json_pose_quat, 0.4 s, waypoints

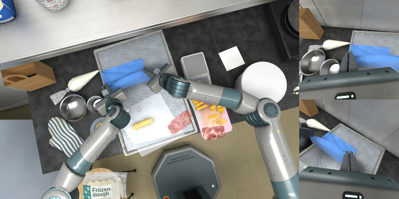R 823 120 110, 58 38 -73, 54 -84 -1, 4. L 791 330 110, 65 23 -72, 34 -94 0, 4. Camera 588 154 965, 10 -2 -99, -25 -97 -1
{"right": {"position": [0.823, 0.120, 0.110], "rotation": [0.107, -0.892, -0.261, -0.354], "gripper": 0.004}, "left": {"position": [0.791, 0.330, 0.110], "rotation": [0.063, -0.915, -0.159, -0.366], "gripper": 0.004}}

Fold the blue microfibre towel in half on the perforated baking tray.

{"right": {"position": [0.892, 0.129, 0.073], "rotation": [0.131, -0.870, -0.318, -0.352]}, "left": {"position": [0.859, 0.340, 0.076], "rotation": [0.085, -0.904, -0.207, -0.365]}}
